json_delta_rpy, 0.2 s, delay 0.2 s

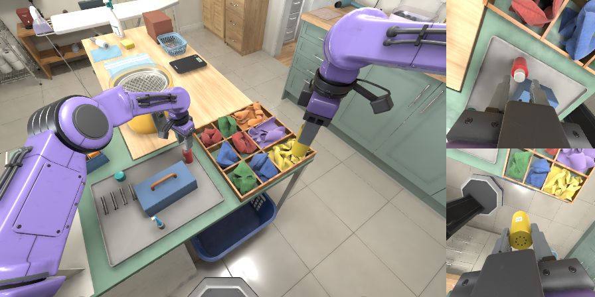R 447 -200 391, 0 0 -100, 89 -46 0, 38. L 634 150 129, 0 0 -100, -63 -78 0, 38. Base. Head 0 52. Camera 125 0 742, 62 0 -79, 0 -100 0

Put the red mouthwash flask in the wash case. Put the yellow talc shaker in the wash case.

{"right": {"grip": 0.00}, "left": {"position": {"x": -0.5, "y": 0.1, "z": -3.5}}}
